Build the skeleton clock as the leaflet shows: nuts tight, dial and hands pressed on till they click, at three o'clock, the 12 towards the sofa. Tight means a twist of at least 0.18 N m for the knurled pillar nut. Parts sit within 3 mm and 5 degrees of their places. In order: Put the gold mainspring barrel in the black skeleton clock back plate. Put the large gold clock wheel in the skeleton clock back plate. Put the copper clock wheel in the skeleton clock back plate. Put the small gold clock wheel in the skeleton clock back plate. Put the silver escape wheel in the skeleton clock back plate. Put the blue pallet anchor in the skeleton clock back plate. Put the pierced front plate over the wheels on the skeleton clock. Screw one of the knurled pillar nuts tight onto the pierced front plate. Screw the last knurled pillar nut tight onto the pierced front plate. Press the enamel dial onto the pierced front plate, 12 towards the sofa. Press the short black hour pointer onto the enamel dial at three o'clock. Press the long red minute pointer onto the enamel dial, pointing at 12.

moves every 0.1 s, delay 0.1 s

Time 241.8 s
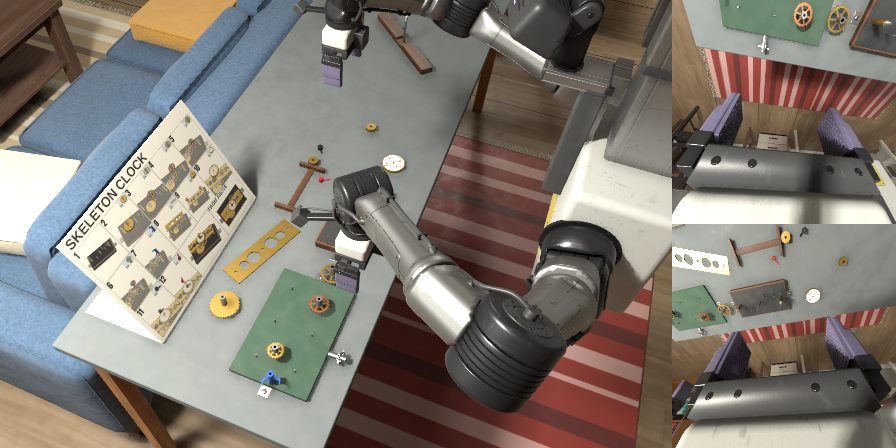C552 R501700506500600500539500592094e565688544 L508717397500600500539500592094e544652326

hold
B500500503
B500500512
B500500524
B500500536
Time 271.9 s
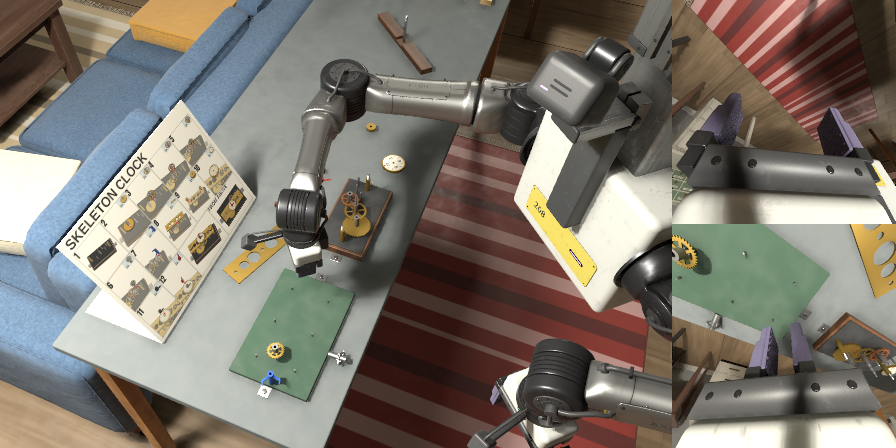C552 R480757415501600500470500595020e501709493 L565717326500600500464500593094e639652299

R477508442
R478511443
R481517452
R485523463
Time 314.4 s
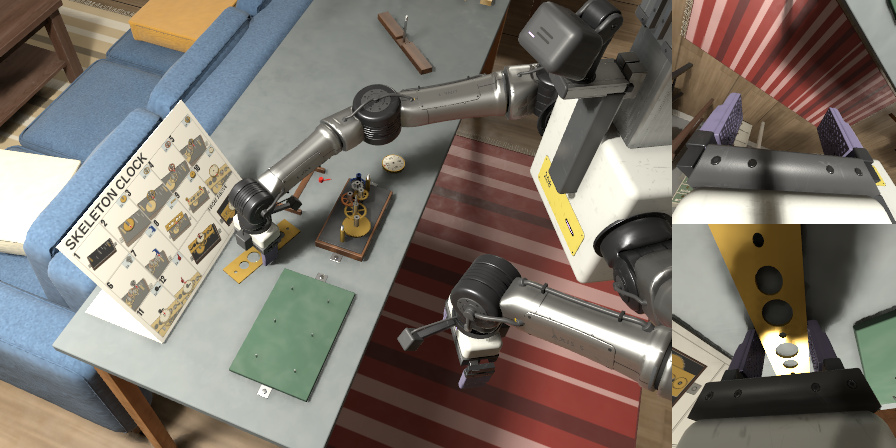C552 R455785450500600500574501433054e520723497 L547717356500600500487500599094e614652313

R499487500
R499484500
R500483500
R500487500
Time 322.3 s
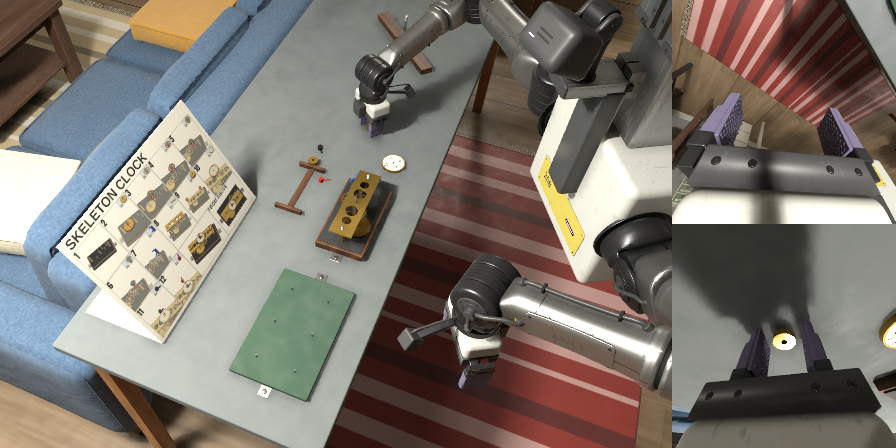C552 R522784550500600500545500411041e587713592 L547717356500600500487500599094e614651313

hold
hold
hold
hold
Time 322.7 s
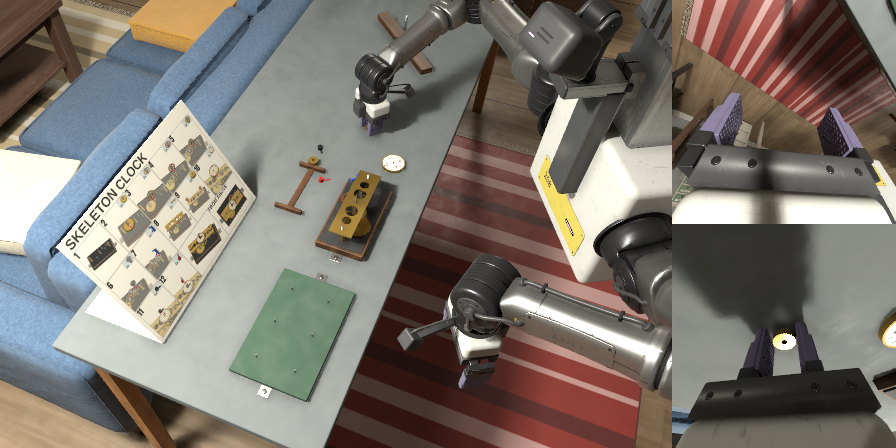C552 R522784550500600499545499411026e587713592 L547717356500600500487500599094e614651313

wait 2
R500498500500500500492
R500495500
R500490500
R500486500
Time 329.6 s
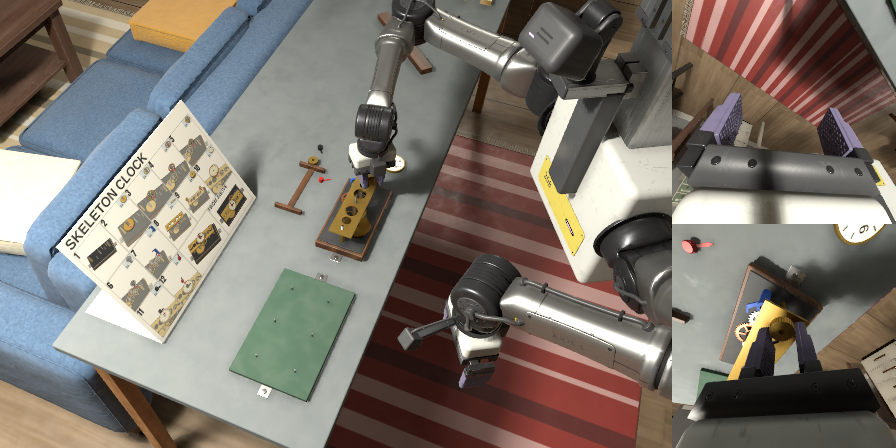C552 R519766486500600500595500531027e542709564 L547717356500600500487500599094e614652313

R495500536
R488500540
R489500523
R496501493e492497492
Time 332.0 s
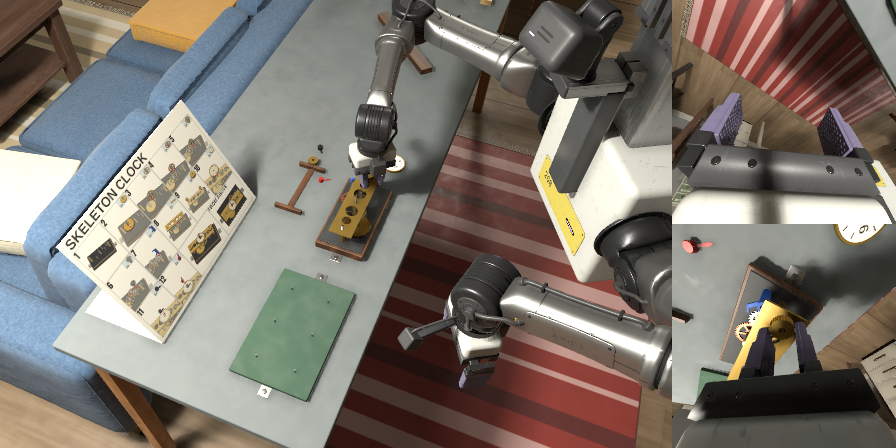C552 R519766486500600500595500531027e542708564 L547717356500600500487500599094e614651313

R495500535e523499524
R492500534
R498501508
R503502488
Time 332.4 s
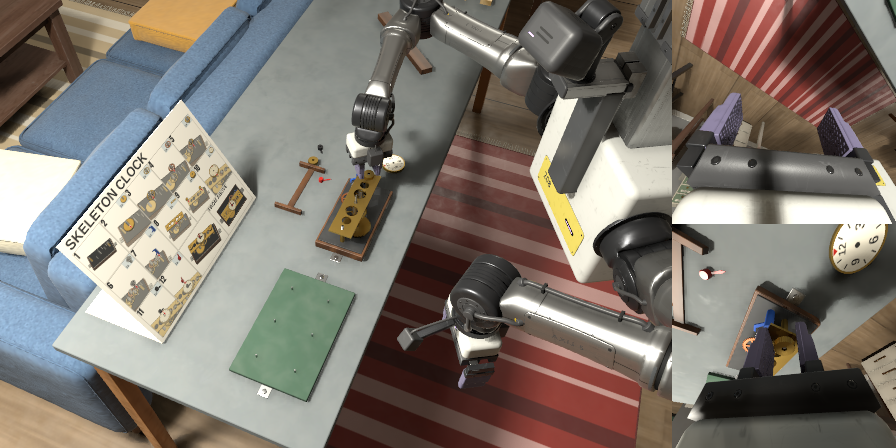C552 R517766495500600500595500531028e548708570 L547717356500600500487500599094e614651313

R503502488
hold
hold
hold
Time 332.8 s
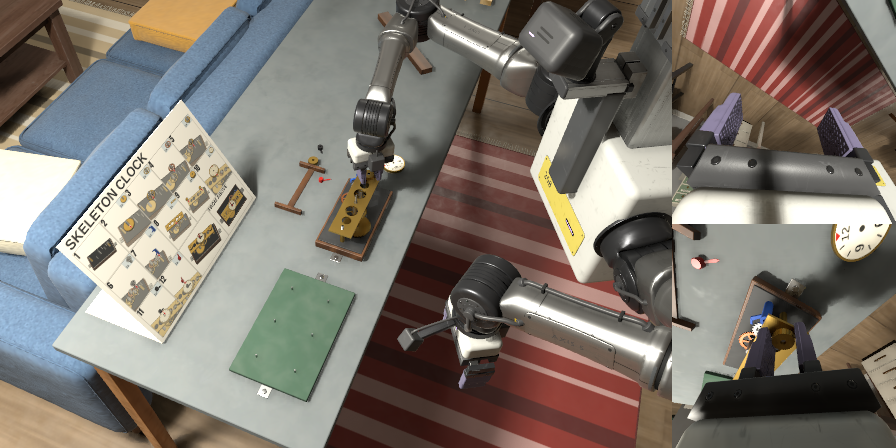C552 R518767492500600500595500531027e546708568 L547717356500600500487500599094e614651313

R500500500500500500473
hold
hold
hold
R501500500500501500500
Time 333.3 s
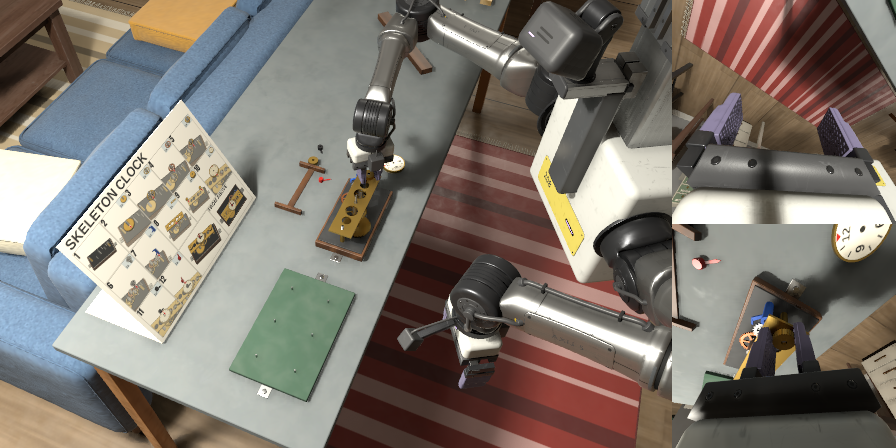C552 R517767492500600500595500531025e546708568 L547717356500600500487500599094e614651313

R500500500500512500500
R500500500500527499500
R500500500500535500500
R500500500500534500500
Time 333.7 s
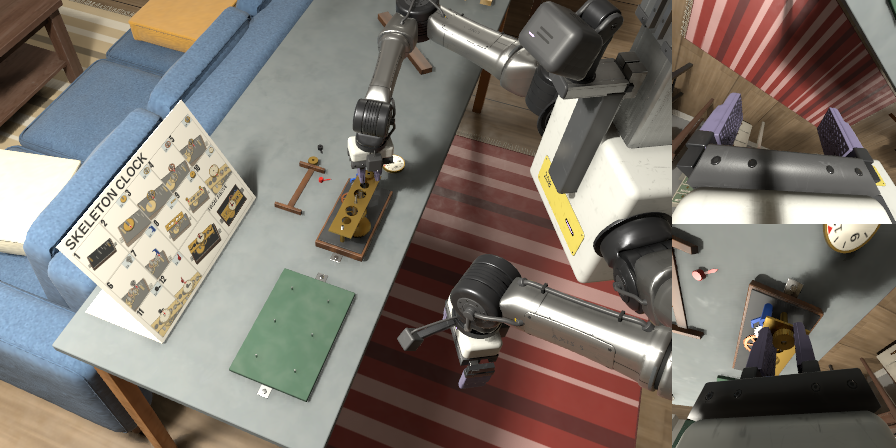C552 R517767492500600500600500506025e546709568 L547717356500600500487500599094e614651313

R501500500500523500500
hold
hold
hold
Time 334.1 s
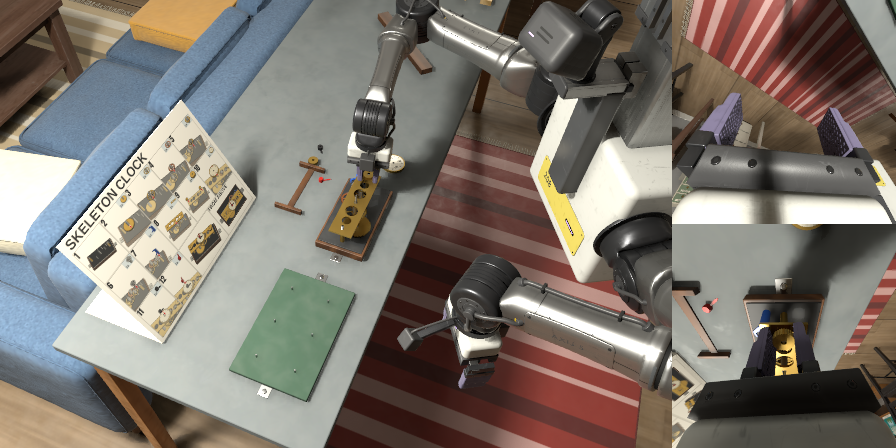C552 R517767492500600500598500479025e546710568 L547717356500600500487500599094e614651313

R501500500500517500500e499498500
R501500500500532500500
R501500500500525500500
R501500500500510500500
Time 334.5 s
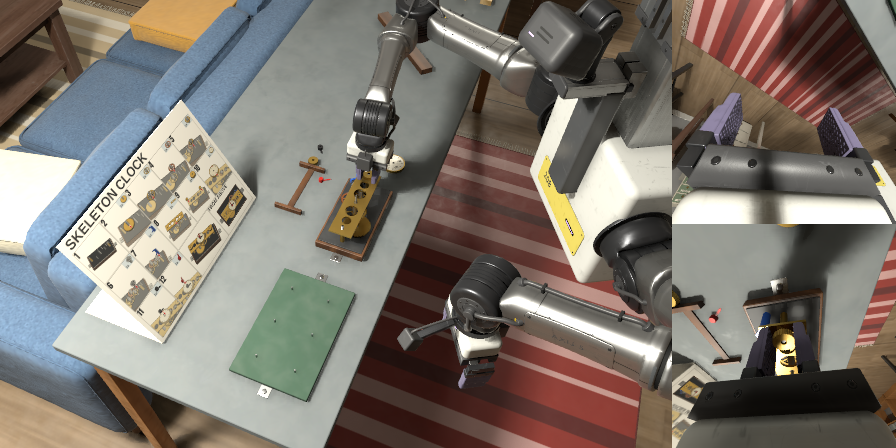C552 R517767492500600500588500453025e546709568 L547717356500600500487500599094e614651313

hold
hold
R501500500500517499500
R501500500500532499500e499499500
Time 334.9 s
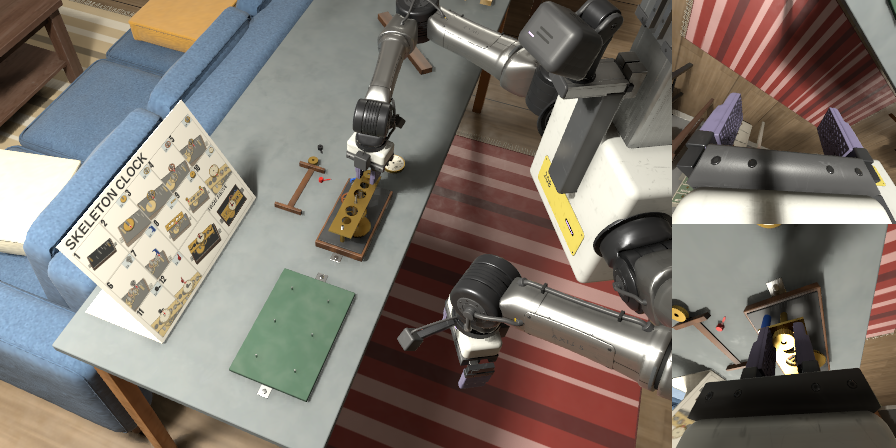C552 R517767492500600500585500448025e546710568 L547717356500600500487500599094e614651313

R501500500500525500500
hold
hold
hold
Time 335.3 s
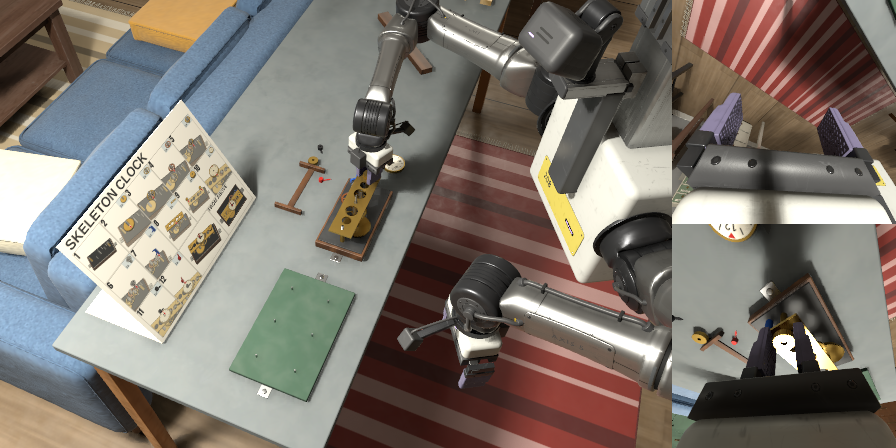C552 R517767492500600500567500426025e546709568 L547717356500600500487500599094e614652313

R500500500500500500514
R500500500500500500508
hold
hold
hold
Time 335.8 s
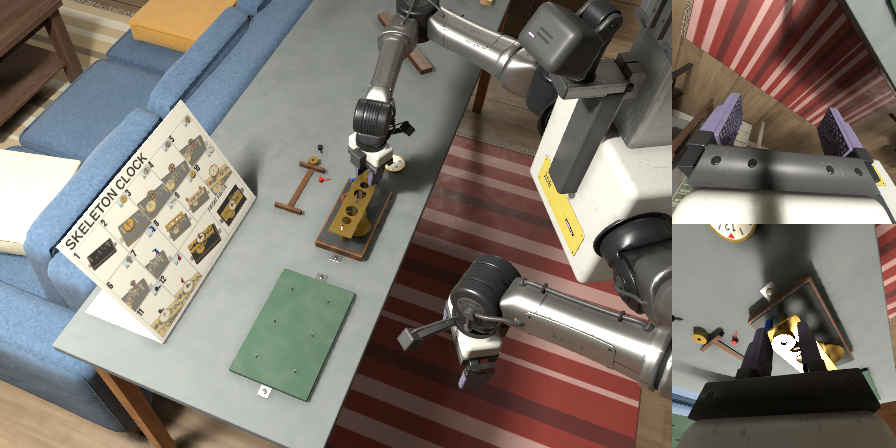C552 R517767492500600500567500425038e546709568 L547717356500600500487500599094e614652313

hold
hold
hold
R500500500500489500500
R500500500500468500500
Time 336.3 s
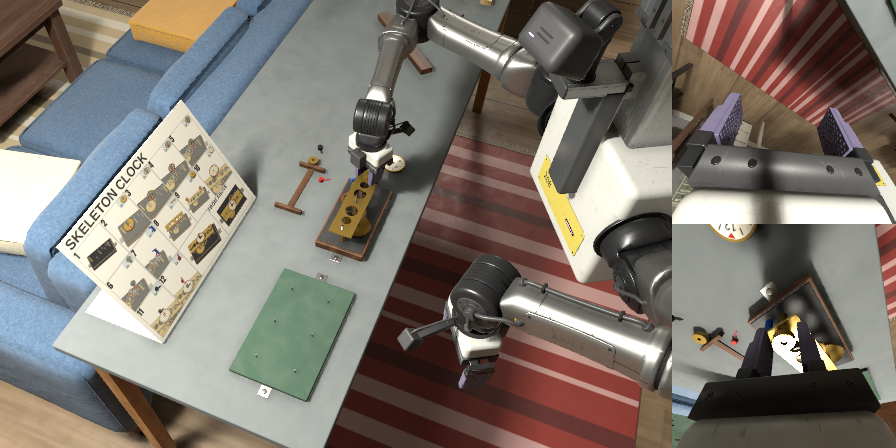C552 R517767492500600500575500434033e546709568 L547717356500600500487500599094e614652313

R500500500500453500500
R500500500500448500500e499498500
R500500500500447500500
R500500500500447500500
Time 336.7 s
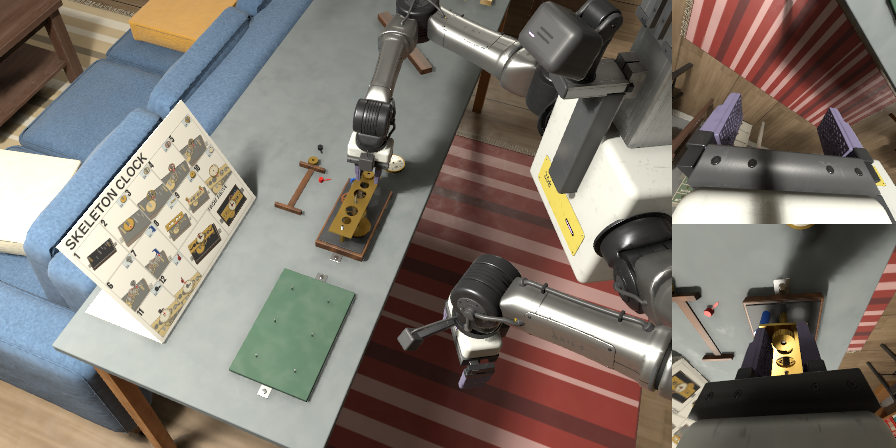C552 R517767492500600500600500493033e546709568 L547717356500600500487500599094e614651313

R500500500500458500500
R500500500500479500500
hold
hold
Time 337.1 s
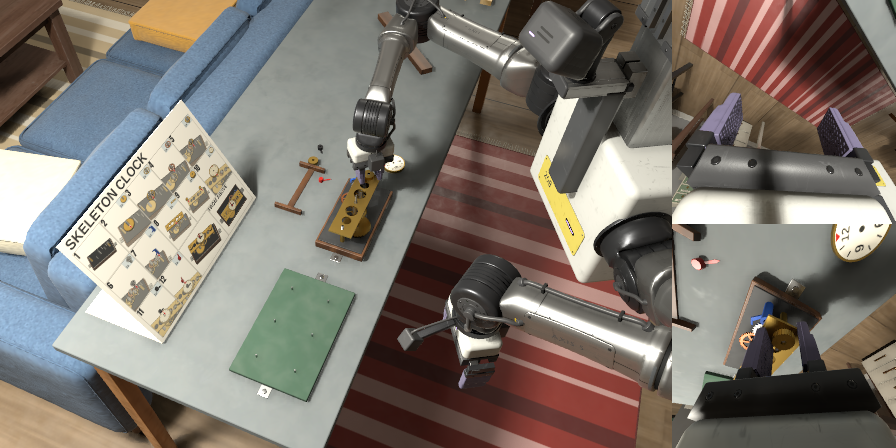C552 R517767492500600500595500531033e546709568 L547717356500600500487500599094e614651313

R500500500500500500494
Re500496500 Le500500501
hold
R500499500500500500504
R501500498500500500515
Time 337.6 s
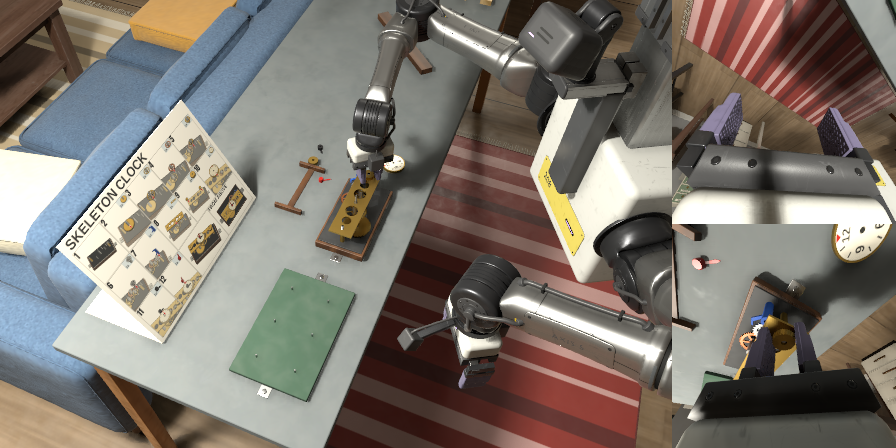C552 R517767492500600500595500531027e546708568 L547717356500600500487500599094e614651313

R506500489
R510499485
R502499507500500500489
R490500533
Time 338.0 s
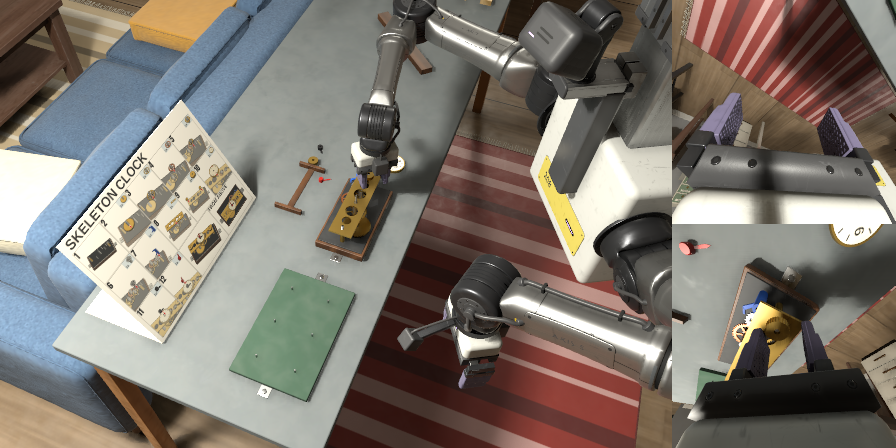C552 R519767490500600500595500531042e545708567 L547717356500600500487500599094e614651313

R486500532
R489500507
R499500475
R510500458e474498473
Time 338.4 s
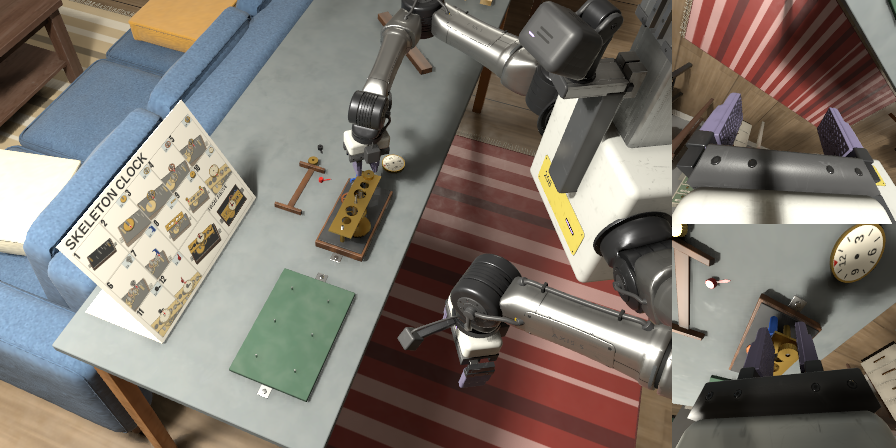C552 R516767495501600500595499531030e547709569 L547717356500600500487500599094e614651313

R513499468
R510499490
R500500521
R492500539
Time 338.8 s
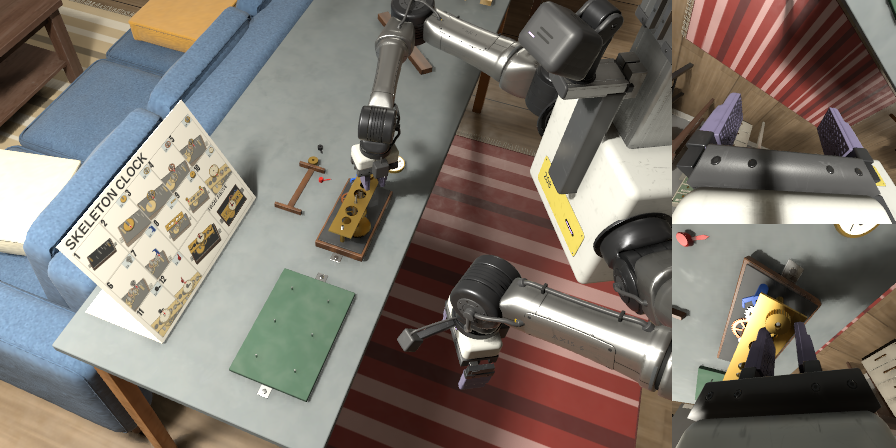C552 R519766488500600499595501531029e544708566 L547717355500600500487500599094e614651313

R493501525
R500502498
R503502487
hold
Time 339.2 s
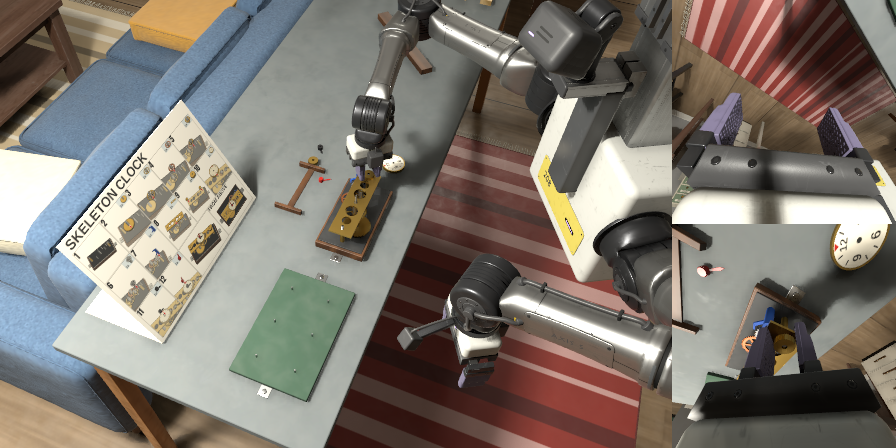C552 R517767492500600500595500531027e546709568 L547717356500600500487500599094e614651313

hold
hold
R500500501500500500473
hold
hold
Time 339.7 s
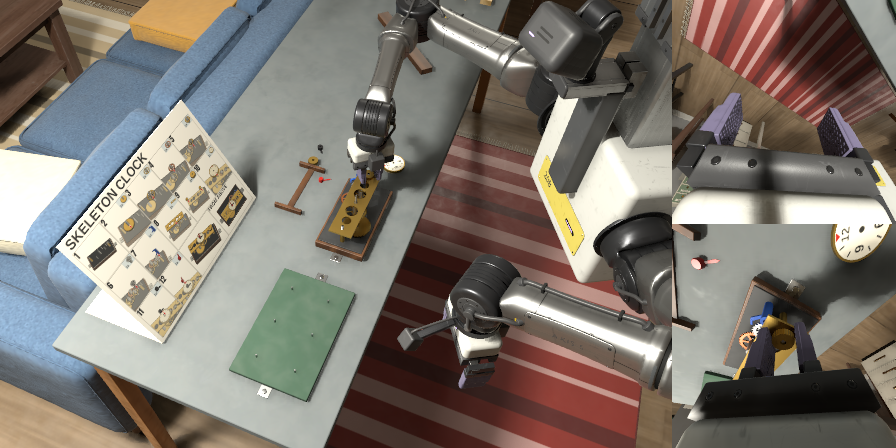C552 R518767492500600500595500531027e546709568 L547717356500600500487500599094e614651313

hold
hold
hold
R501500500500503500500
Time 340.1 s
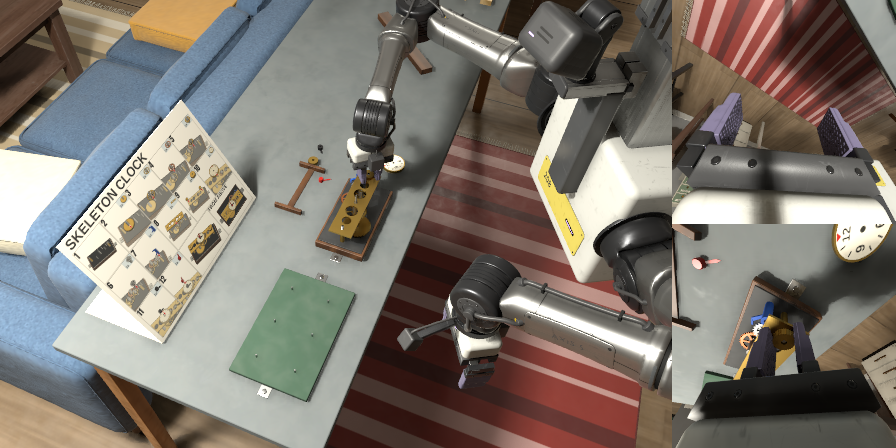C552 R517767492500600500595500530025e546709568 L547717356500600500487500599094e614651313

R500500500500516500500
R500500500500529499500e499499500
R500500500500535499500
R500500500500533500500
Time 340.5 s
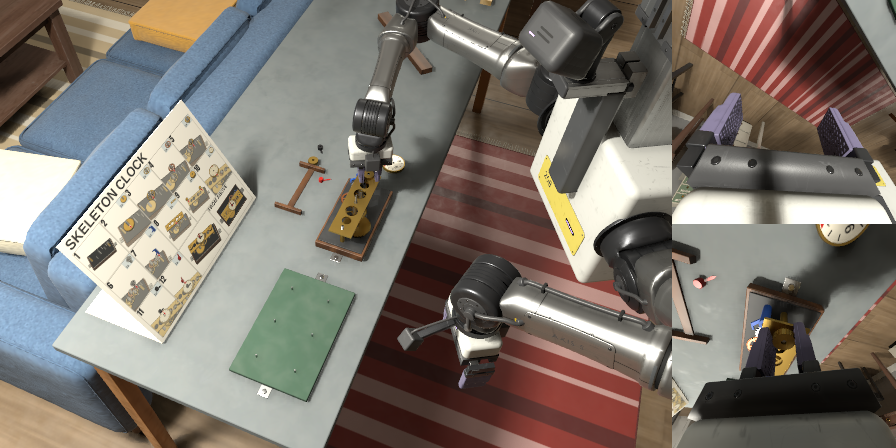C552 R517767492501600500600499497026e546709568 L547717356500600500487500599094e614651313

R501500500500521500500
hold
hold
R501500500500500500500
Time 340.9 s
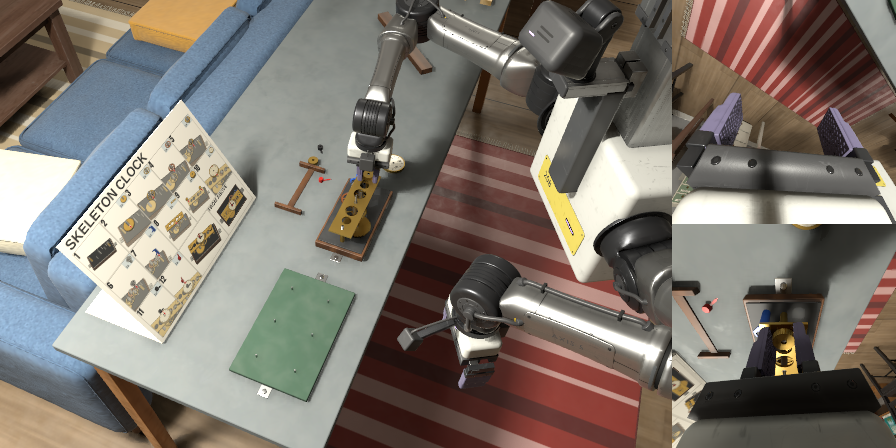C552 R517767492500600500598500479025e546709568 L547717356500600500487500599094e614651313

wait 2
R501500500500517500500
R501500500500532500500e499498500
R501500501500526499500
hold
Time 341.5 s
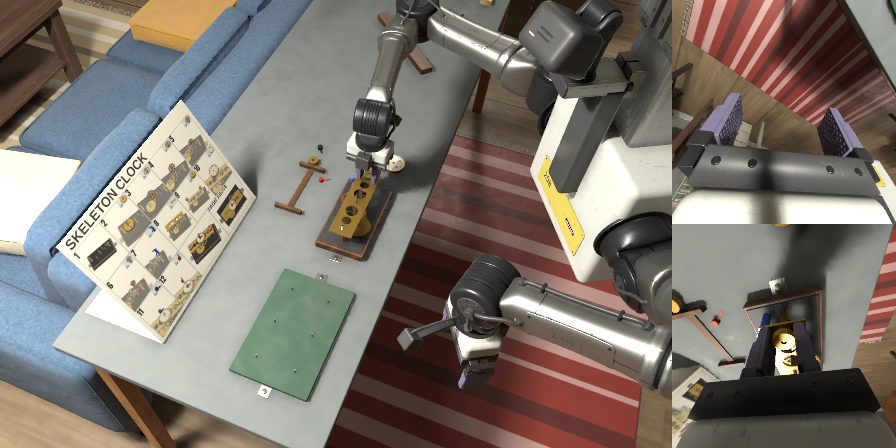C552 R517767492500600500587500451026e546709568 L547717356500600500487500599094e614651313

R501500500500502500500
hold
hold
R500500500500500500515
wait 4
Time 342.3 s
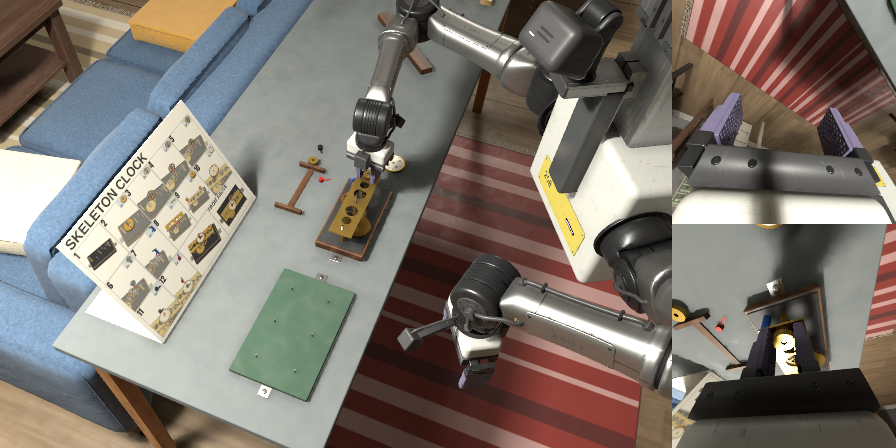C552 R517767492500600500586500450028e546709568 L547717356500600500487500599094e614651313

hold
R500498500
R500491500
R497484502
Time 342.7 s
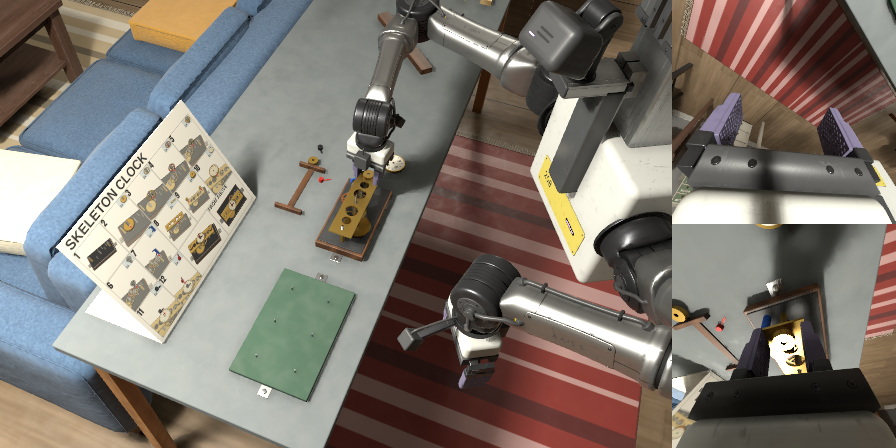C552 R518766492500600500586500450040e546708568 L547717356500600500487500599094e614651313

R486486513500499500500
R473494525500497500500
R464505533500496500500
R459515537500495500500
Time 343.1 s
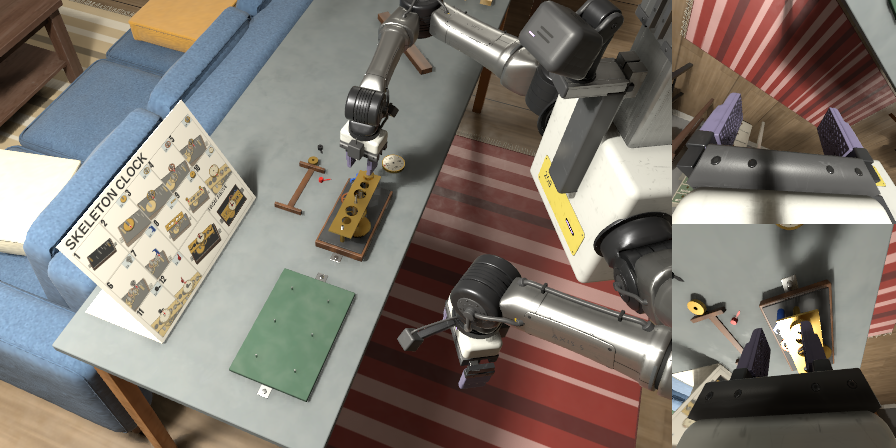C552 R510762499500600499588500452040e549708571 L547717356500600500487500599094e614651313

R457521538500495500500
R458523538501495500500
R463523534501496501500e496504497
R470523527500497501500e495506495
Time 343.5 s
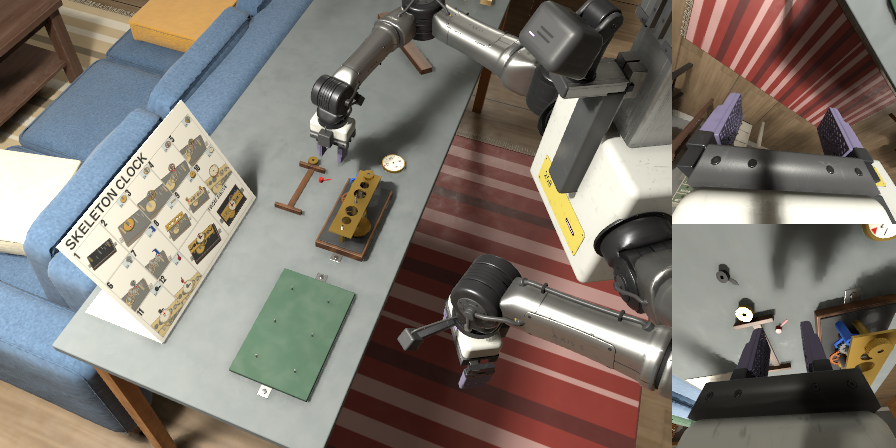C552 R492770515501600500591499458040e549711571 L547717356500600500487500599094e614651313

R480519518500498501500e496507496
R489516510500498500500
R495510503
hold
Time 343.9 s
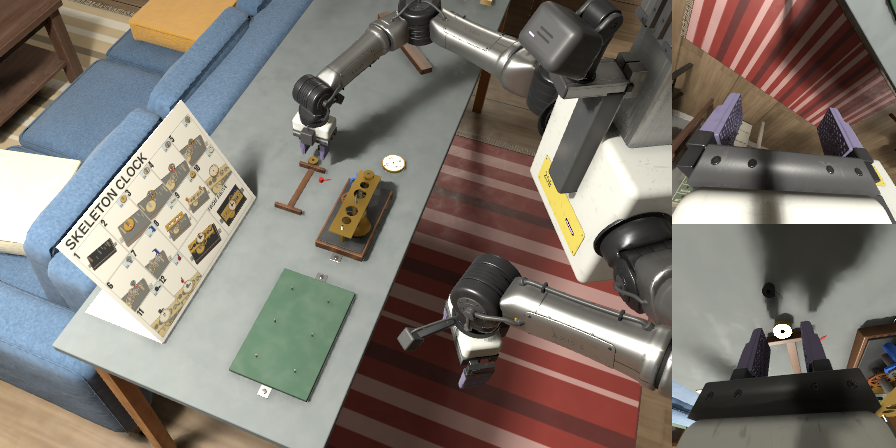C552 R485778521501600499592499461040e548713570 L547717356500600500487500599094e614651313

R500500500
hold
R500501500
R499504499501500501500
R499509499
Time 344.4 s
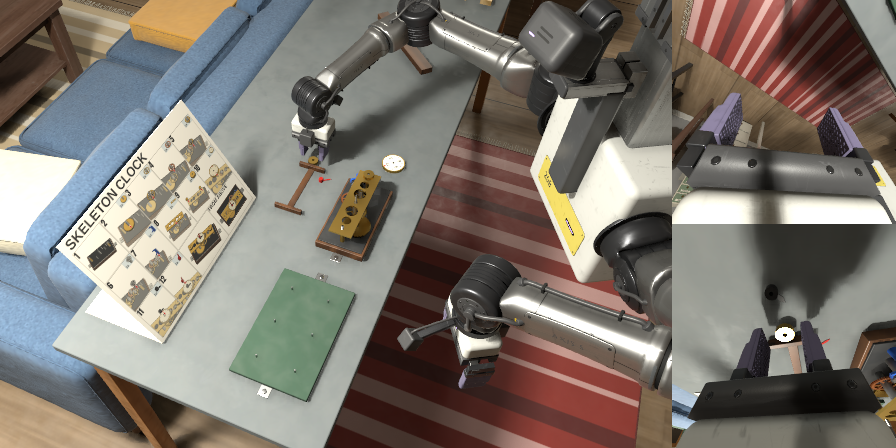C552 R485778521500600500592500461040e548713569 L547717356500600500487500599094e614651313

R500511499
R500510500
R500508500
R500507500
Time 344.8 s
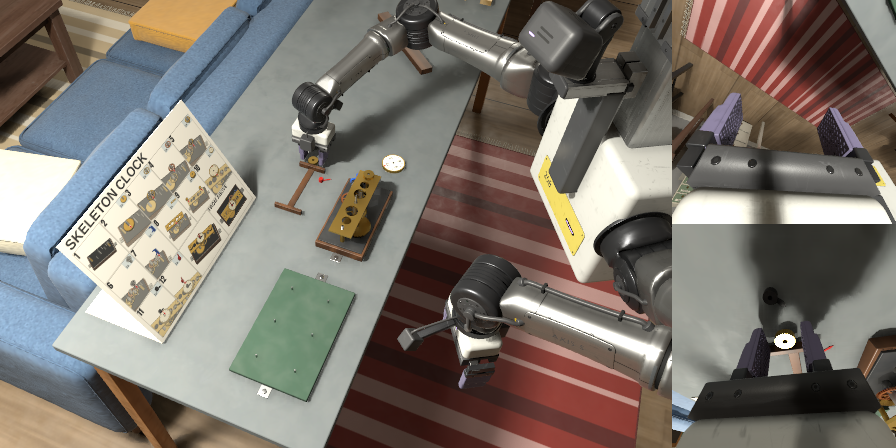C552 R484783521500600500592500461040e547715569 L547717356500600500487500599094e614651313

R500505499
hold
R500500500
hold
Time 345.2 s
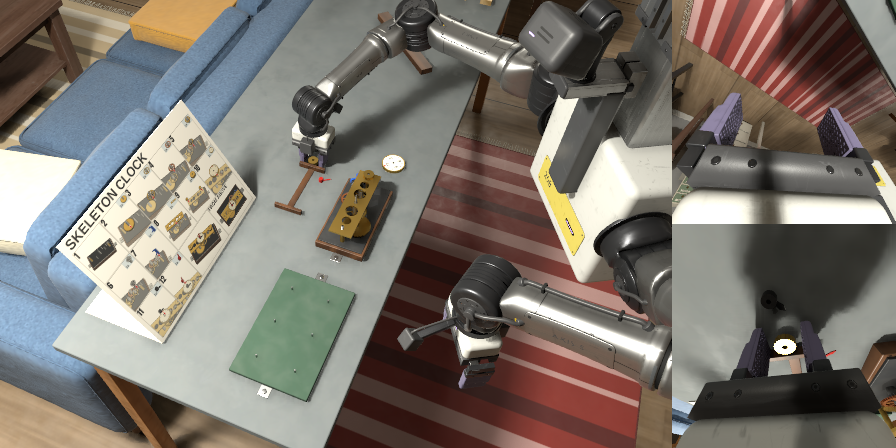C552 R484784521500600500592500461040e547716569 L547717356500600500487500599094e614651313

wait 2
R500500500500501500479
hold
R500500500500500500500
hold
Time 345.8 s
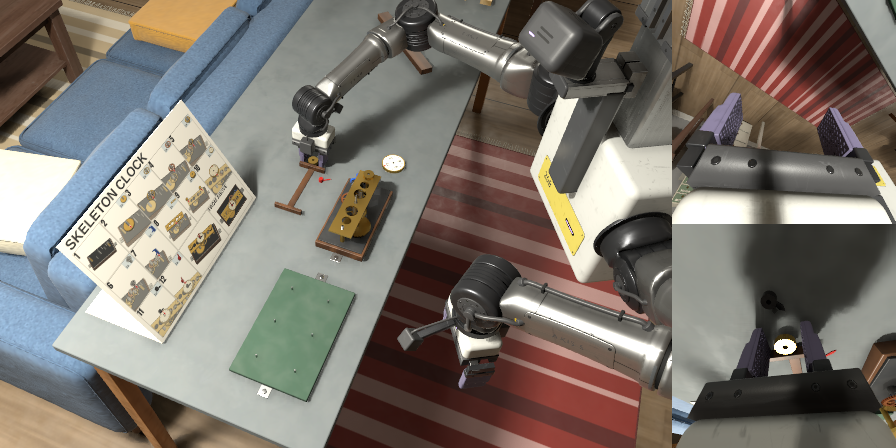C552 R484784521500600500592500460037e547716569 L547717356500600500487500599094e614651313

hold
hold
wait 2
R500498500500500500492
R500495500
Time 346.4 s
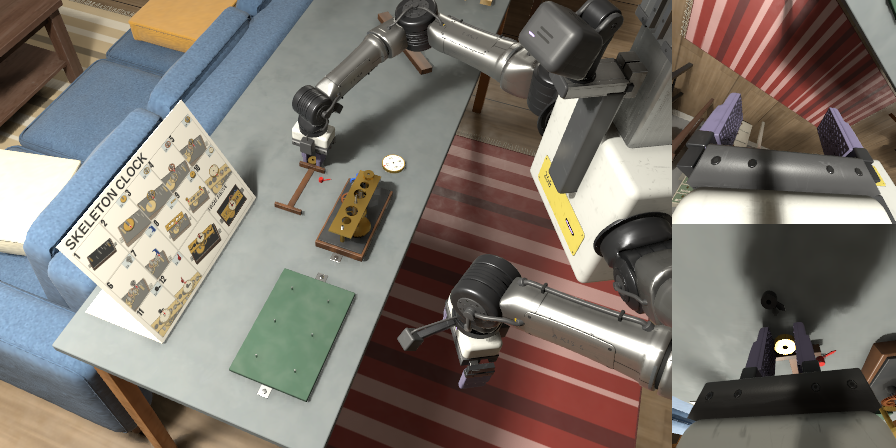C552 R485784521500600500592500461025e547715569 L547717356500600500487500599094e614651313

R500490500
R500486500
R500485500
R499487500
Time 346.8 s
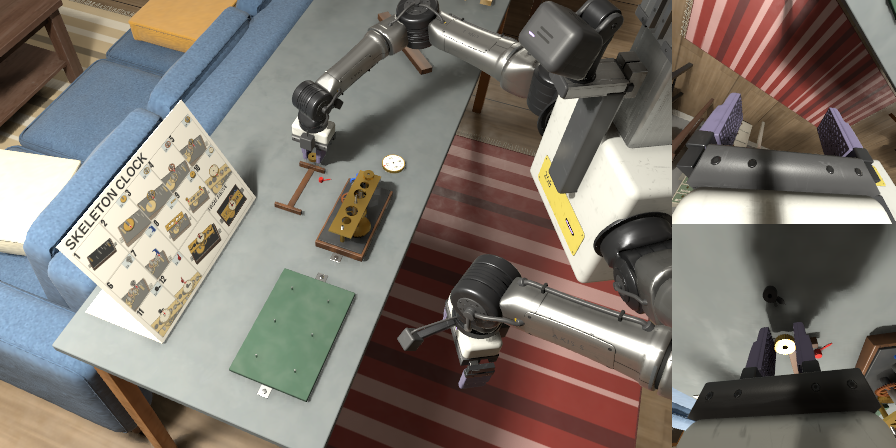C552 R485779521500600500592501461025e548714569 L547717356500600500487500599094e614651313

R500491500
hold
R500499500
hold
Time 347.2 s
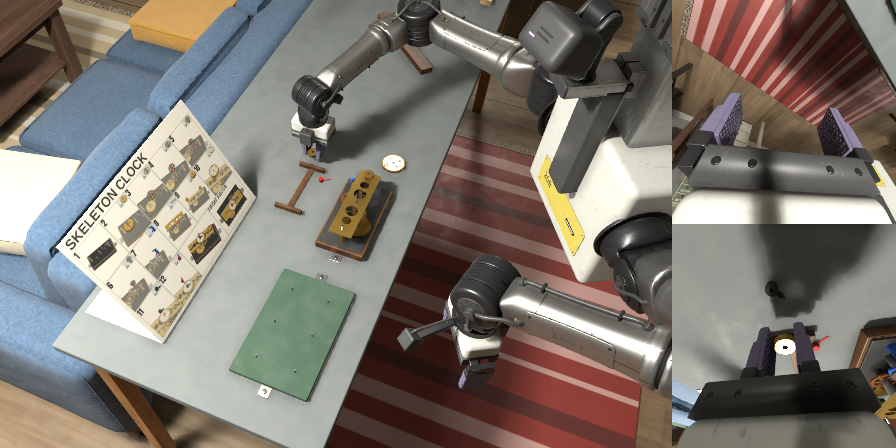C552 R485777521500600500592500461025e548713570 L547717356500600500487500599094e614651313

hold
R502497491500497500500
R505494481500494500500
R508491467500490500500
R510488457500487500500e486493486
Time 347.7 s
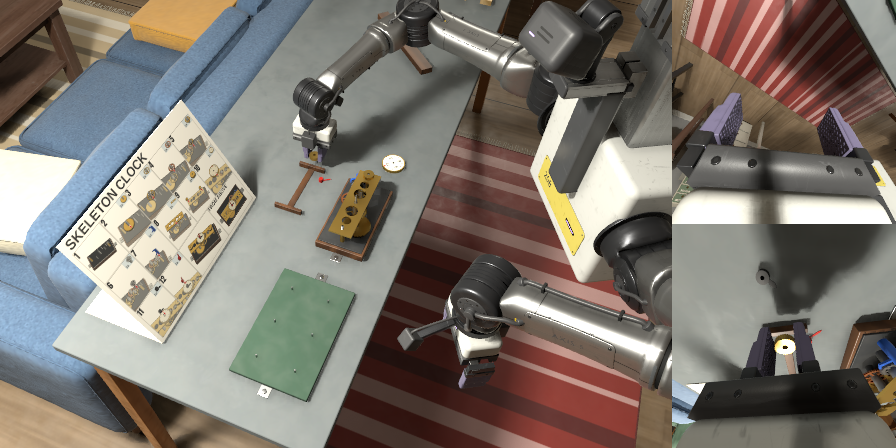C552 R486775514500600500595501468025e546712568 L547717356500600500487500599094e614651313

R513486448500483500500e482490481
R515484443500482500500
R516483440500481499500
R515483440500481499500
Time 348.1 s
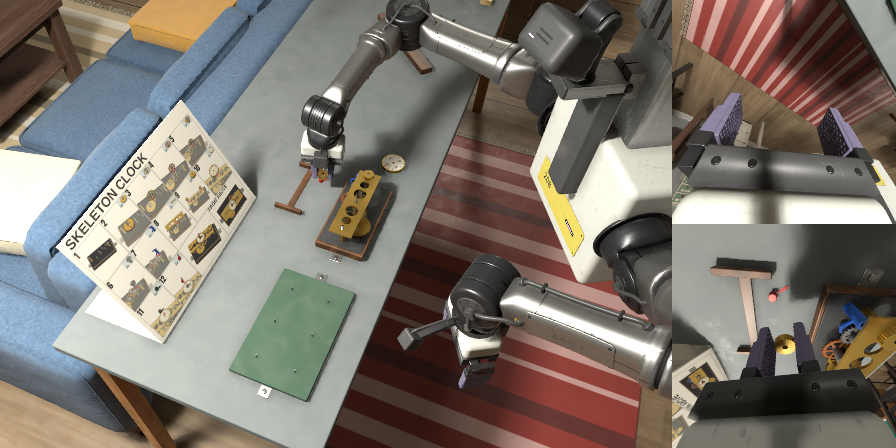C552 R493767487500600501600500497025e537709558 L547717356500600500487500599094e614651313

R515484440500481500500
R515485441500482500500
R514487446499483500500
R512489454499485500500e484493465
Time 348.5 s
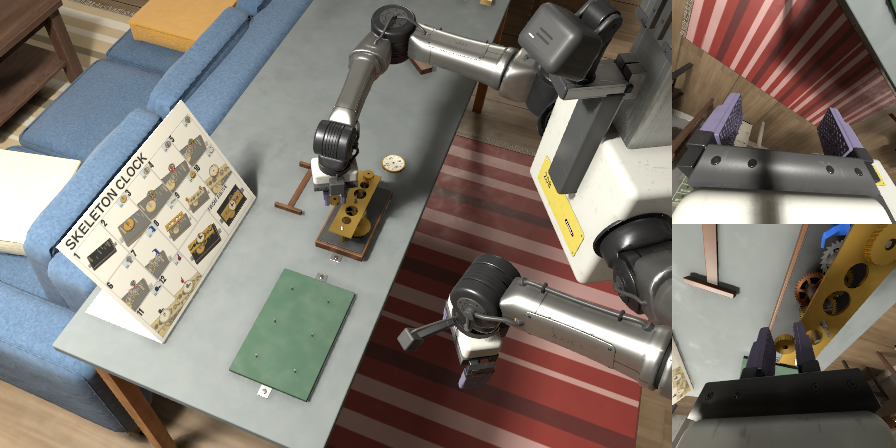C552 R499762466499600501598501520025e528707542 L547717356500600500487500599094e614651313

R509495467500490500500
R506499479500494500500
R503501490
hold
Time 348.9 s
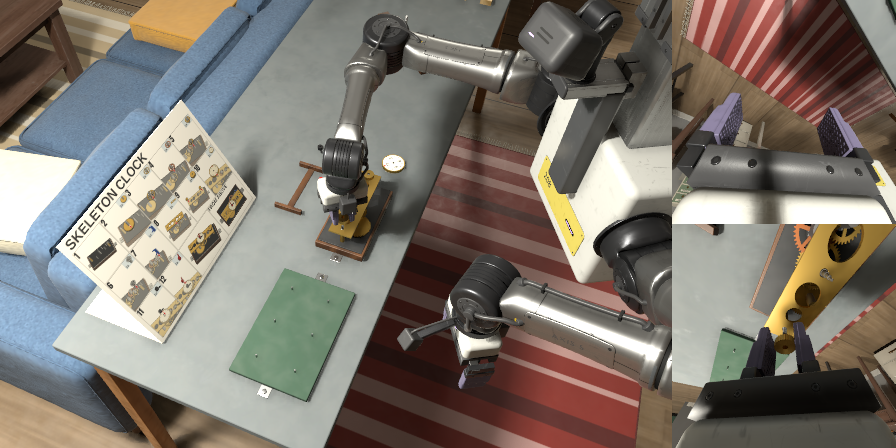C552 R502761456499600500595500530025e525706534 L547717356500600500487500599094e614651313

hold
hold
R499506500500499500500
R499511500500499499500
R500513500
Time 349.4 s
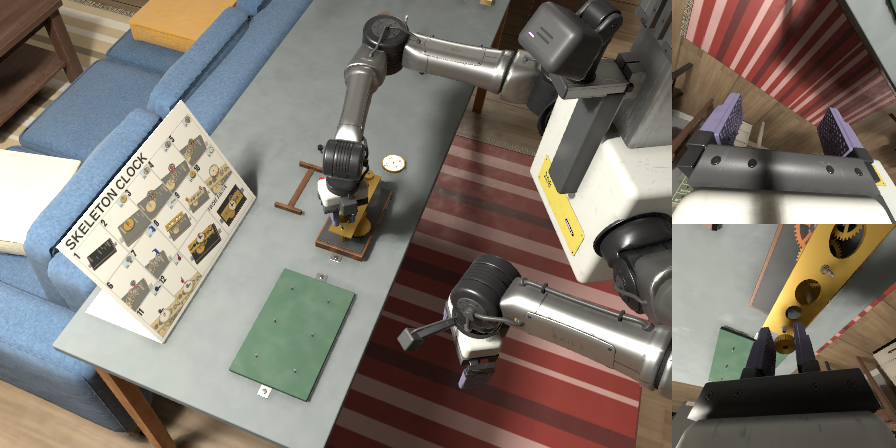C552 R501762456500600500595500531025e525707534 L547717356500600500487500599094e614651313

R500511500500503500500
R501507501500519500500
R502503501500537500500
R503501500500546500500
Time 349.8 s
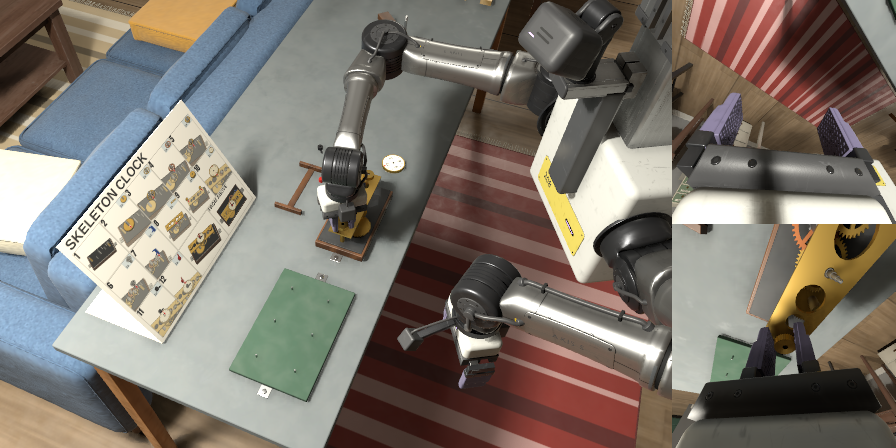C552 R502766456500600500599500513025e525709534 L547717356500600500487500599094e614651313

R503501500500545500500e500498499
R502501500500529500500
hold
hold
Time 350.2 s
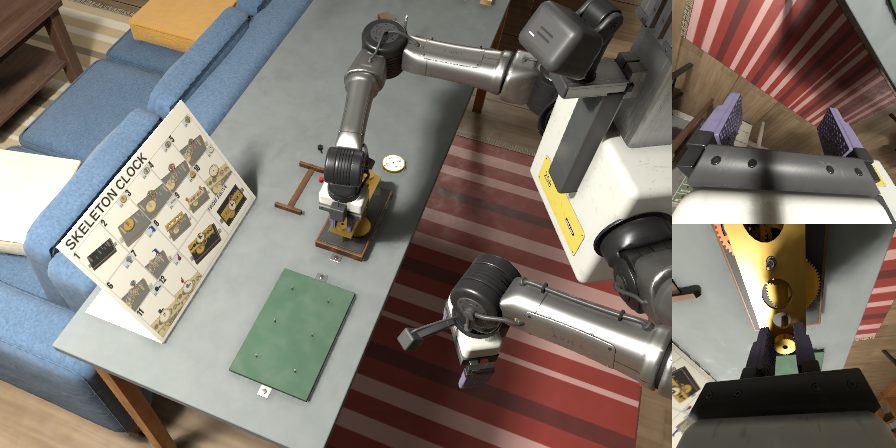C552 R503766456500600500593500463025e525708534 L547717356500600500487500599094e614651313

hold
R500501500500500500515
hold
R498501492
R495501477500500500497
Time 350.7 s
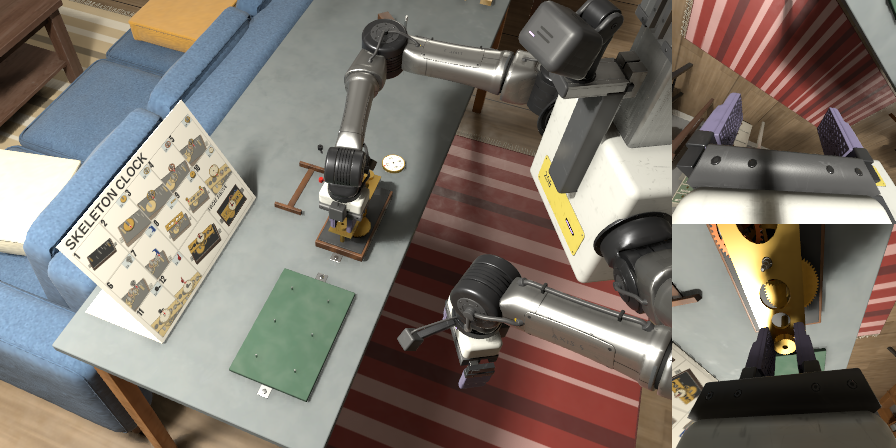C552 R502766455500600500593500462039e524709533 L547717356500600500487500599094e614651313

R499501485
R510500516
R512500536
R502500527
